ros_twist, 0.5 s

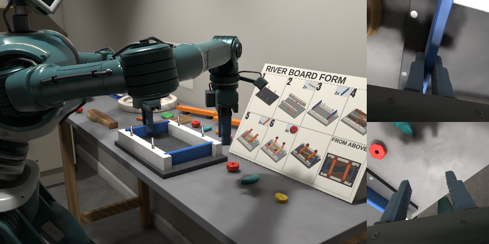R 492 -187 141, 0 0 -100, -16 -99 0, 50. L 348 213 49, 0 0 -100, 37 -93 0, 11. Base. Camera 222 -1056 456, 18 94 -29, 98 -20 -2

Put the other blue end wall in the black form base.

right_twist: {linear: {x: 0.000, y: 0.000, z: 0.000}, angular: {x: 0.00, y: 0.00, z: 0.00}}
right_gripper: {position: 0.050}
left_twist: {linear: {x: -0.001, y: 0.001, z: -0.020}, angular: {x: 0.00, y: 0.00, z: 0.00}}
left_gripper: {position: 0.000}
cmd_vel: {linear: {x: 0.000, y: 0.000}, angular: {z: 0.000}}
